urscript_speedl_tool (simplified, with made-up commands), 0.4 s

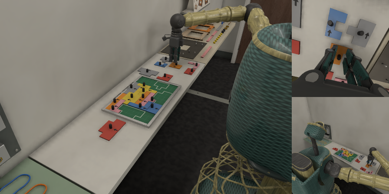R 183 611 1310, 0 100 -1, 48 1 88, 27. Camera 657, 0 57 82, 100 -1 0

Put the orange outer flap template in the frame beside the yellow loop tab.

speedl(in_tool([0.000, -0.001, 0.034, 0.00, 0.00, 0.00]), a=5)
rq_move(201)
